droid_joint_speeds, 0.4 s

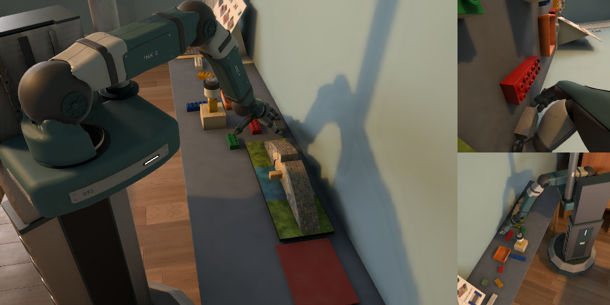R joints -97 79 74 -28 -58, -2 710 818, 45 53 -71, -76 65 0, 67, tips 15 6 124, 21 88 126, 4 88 125. Torso joints 761. Base. Camera 666 -182 1565, -56 55 -62, 69 72 1

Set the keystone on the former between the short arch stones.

[0.00, 0.00, 0.00, 0.00, 0.00, 0.46, 0.000, 0.014, 0.000, 0.000, -0.010, 0.000, 0.000, -0.016, 0.000, 0.000, 0.000, 0.000, 0.000]
